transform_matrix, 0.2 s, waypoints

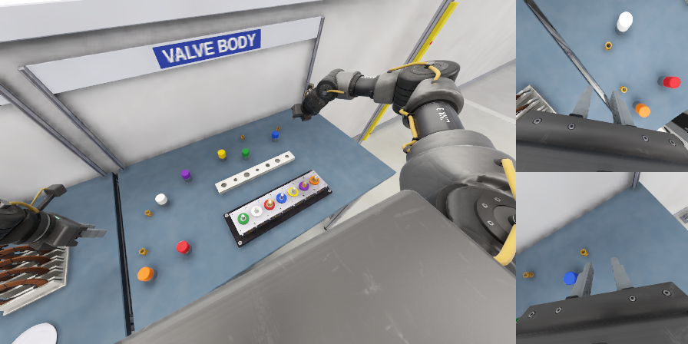R 691 -517 139, 59 -15 -79, -25 -97 0, 33. L 466 327 152, 20 -19 -96, -70 -71 0, 33. Base. Camera 118 -30 652, 54 -26 -80, -43 -90 0
right matrix: 0.765 -0.249 0.594 0.691 -0.198 -0.968 -0.151 -0.517 0.613 -0.002 -0.790 0.139; gripper: 0.033
left matrix: 0.683 -0.704 0.196 0.466 -0.677 -0.711 -0.193 0.327 0.275 -0.001 -0.962 0.152; gripper: 0.033
base: 0.000 0.000 0.000

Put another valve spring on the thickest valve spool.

right matrix: 0.764 -0.249 0.595 0.690 -0.199 -0.969 -0.150 -0.520 0.614 -0.004 -0.789 0.138
left matrix: 0.683 -0.704 0.196 0.466 -0.677 -0.710 -0.191 0.326 0.274 -0.002 -0.962 0.153
base: 0.000 0.000 0.063
